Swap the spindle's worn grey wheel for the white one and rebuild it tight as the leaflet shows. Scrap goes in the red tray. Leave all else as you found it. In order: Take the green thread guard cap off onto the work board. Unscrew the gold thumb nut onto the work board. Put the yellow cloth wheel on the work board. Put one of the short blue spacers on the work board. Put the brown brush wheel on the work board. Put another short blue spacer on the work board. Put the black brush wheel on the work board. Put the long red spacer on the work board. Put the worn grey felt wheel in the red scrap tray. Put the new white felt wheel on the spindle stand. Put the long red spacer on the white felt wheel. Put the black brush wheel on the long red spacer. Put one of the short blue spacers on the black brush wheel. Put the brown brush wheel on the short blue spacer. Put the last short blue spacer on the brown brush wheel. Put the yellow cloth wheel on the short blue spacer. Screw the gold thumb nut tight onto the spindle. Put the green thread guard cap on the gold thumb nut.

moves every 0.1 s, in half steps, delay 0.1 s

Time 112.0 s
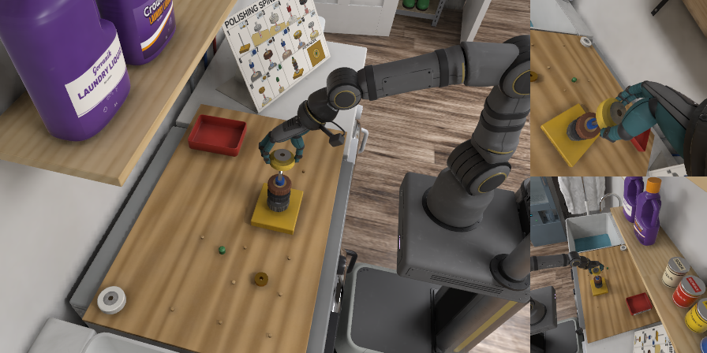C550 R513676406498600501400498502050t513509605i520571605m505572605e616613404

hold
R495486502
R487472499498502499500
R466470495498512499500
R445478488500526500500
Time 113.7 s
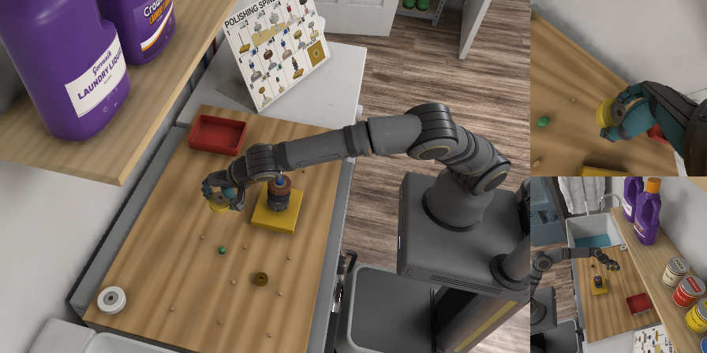C550 R478708396500600502415499553050t513509605i520571605m505571605e576637385

R502584505
R502556505
R503532504
hold
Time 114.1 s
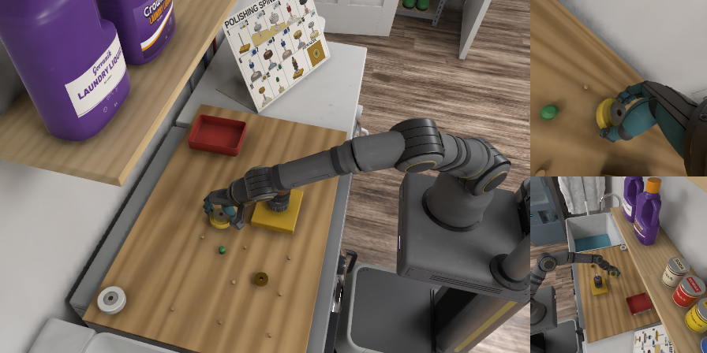C550 R478723397500600502415499553050t513509605i520571605m505571605e572643383

hold
hold
R501502503500498500500t501512499i499494500m500493499
R501502503500496500500t500504500i500498500m500498500
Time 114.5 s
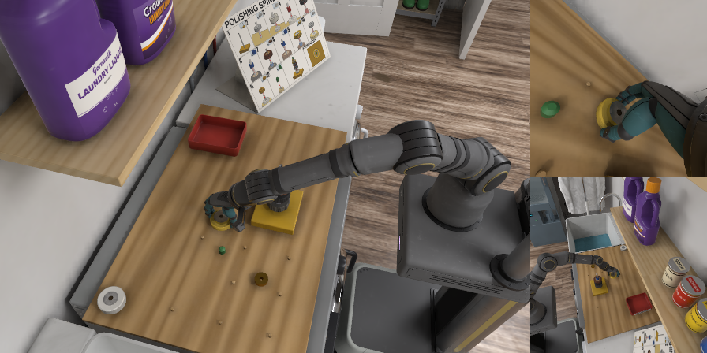C550 R478725397499600502415499553050t513509605i520571605m505571605e571643382

R501500503t500499500i500501500m500501500
R502494501500496500500t500499500i500501500m500501500
R500478500t500498500i500502500m500502500
R500456500t500498500i500502500m500502500
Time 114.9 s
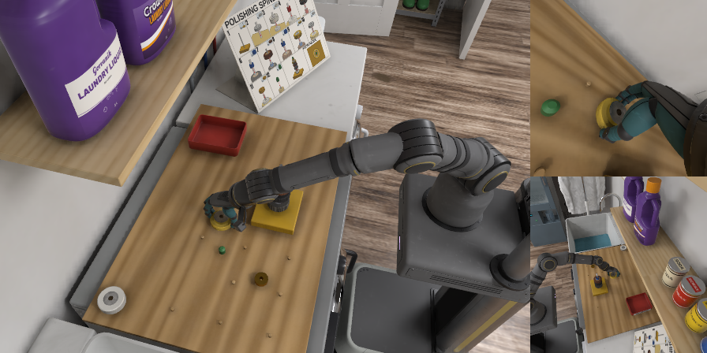C550 R478724397499600502414499551053t513507605i520573605m505573605e572643383

R499422502500498500500t500494500i500505500m500506500
R501392503t500491500i500507500m500507500
R508364507t500493500
R518346510
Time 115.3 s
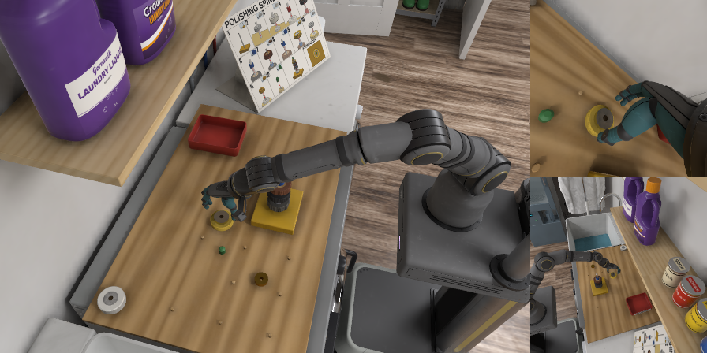C550 R478712397499600502414498550066t513500605i520579605m505579605e574639384

R532340513
R548344517498496499500
R573360525493472501500
R598380534486444501500
